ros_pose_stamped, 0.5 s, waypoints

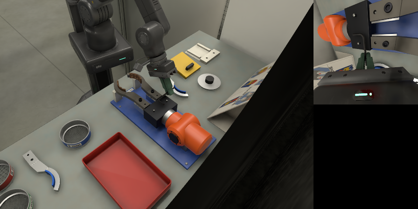R 570 82 96, 48 12 -87, -84 -22 -50, 5. Base. Camera 1059 -277 723, -55 34 -76, 51 86 2
pose: {position: {x: 0.5701, y: 0.0820, z: 0.0956}, orientation: {x: -0.764, y: 0.592, z: -0.161, w: 0.202}}
gripper: {position: 0.0053}
base: {forward: 0.0000, left: 0.0000, turn_left: 0.000}

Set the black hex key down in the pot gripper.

pose: {position: {x: 0.5696, y: 0.0812, z: 0.0893}, orientation: {x: -0.763, y: 0.592, z: -0.160, w: 0.203}}
gripper: {position: 0.0046}
